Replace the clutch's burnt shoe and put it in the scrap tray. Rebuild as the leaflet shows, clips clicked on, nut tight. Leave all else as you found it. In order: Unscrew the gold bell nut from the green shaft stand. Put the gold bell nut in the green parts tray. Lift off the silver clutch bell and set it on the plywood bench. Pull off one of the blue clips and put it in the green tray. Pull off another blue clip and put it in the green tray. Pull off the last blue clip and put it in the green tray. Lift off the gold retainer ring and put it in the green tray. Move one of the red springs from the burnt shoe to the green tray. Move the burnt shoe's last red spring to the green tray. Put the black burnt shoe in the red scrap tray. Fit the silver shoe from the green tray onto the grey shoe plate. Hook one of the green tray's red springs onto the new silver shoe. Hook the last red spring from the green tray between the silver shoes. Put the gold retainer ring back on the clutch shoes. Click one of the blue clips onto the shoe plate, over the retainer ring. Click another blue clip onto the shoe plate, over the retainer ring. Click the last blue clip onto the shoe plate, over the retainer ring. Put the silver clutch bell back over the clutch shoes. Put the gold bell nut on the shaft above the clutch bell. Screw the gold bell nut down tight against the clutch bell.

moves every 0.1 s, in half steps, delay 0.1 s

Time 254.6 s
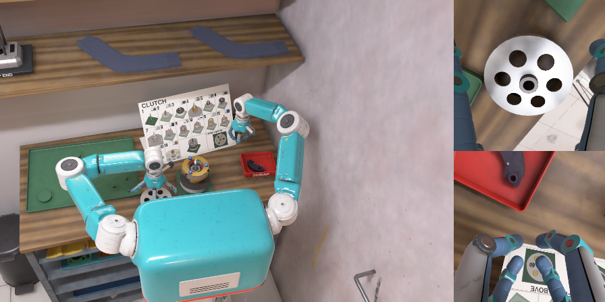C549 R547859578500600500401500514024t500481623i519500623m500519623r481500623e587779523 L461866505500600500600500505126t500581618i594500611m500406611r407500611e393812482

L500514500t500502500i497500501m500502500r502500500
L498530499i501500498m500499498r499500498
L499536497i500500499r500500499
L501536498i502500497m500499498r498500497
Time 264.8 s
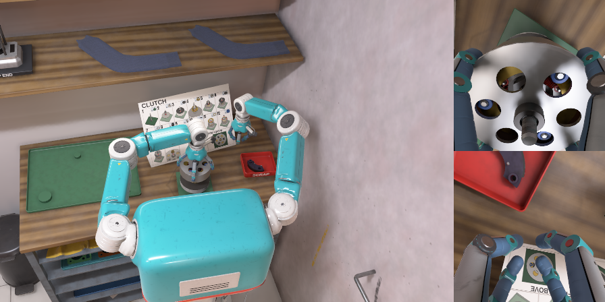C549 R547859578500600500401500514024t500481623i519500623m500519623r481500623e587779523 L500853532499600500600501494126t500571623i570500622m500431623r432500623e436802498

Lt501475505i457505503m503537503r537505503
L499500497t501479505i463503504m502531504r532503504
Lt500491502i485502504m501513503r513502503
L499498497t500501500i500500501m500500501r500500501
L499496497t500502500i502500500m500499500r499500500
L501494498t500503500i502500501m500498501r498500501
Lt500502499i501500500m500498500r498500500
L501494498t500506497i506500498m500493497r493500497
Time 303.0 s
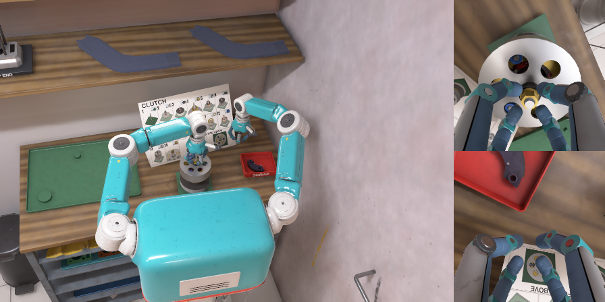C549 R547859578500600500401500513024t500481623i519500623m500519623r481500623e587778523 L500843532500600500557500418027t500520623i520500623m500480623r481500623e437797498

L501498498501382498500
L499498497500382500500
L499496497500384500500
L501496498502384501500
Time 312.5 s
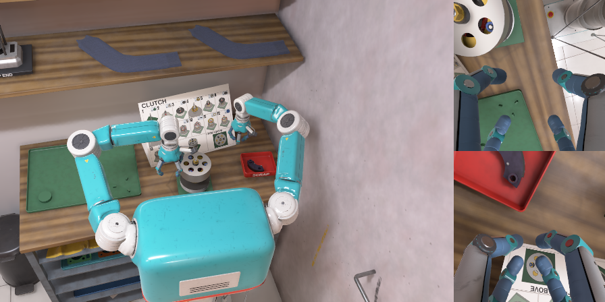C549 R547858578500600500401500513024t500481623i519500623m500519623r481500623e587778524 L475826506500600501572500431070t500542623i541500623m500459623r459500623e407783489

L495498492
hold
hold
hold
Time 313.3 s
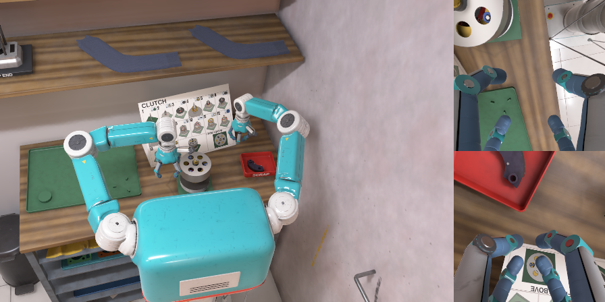C549 R547859578500600500401500513024t500481623i519500623m500519623r481500623e587778524 L474826505500600500576500435070t500542623i541500623m500459623r459500623e405783487

hold
hold
hold
hold
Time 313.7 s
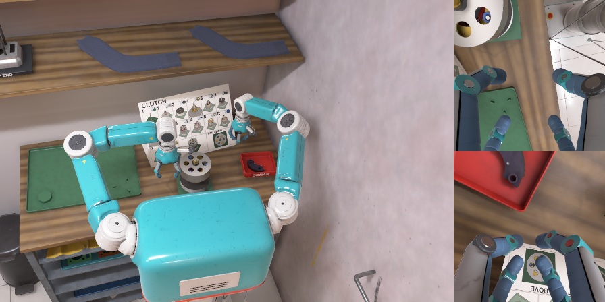C549 R547859578500600500401500513024t500481623i519500623m500519623r481500623e587778524 L474826505500600500576500435070t500542623i541500623m500459623r459500623e405783487

done
